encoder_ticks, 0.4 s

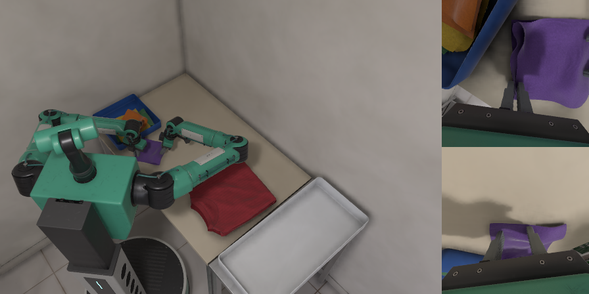R joints 74 44 -95 104 -90 57 141, 538 -116 18, -4 42 -91, -100 -9 0, 44. L joints 75 19 -96 104 -109 88 -108, 489 10 20, 2 8 -100, -26 -96 -9, 7. Torso joints 640. Base. Camera -599 -552 1543, 61 7 -79, 11 -99 0
2889,2549,966,3235,1023,2692,3655,44,2898,2260,960,3229,813,3050,815,7,640,0,0,2048

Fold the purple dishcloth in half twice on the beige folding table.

2888,2547,965,3233,1025,2692,3654,44,2885,2276,977,3237,819,3015,802,2,640,0,0,2048
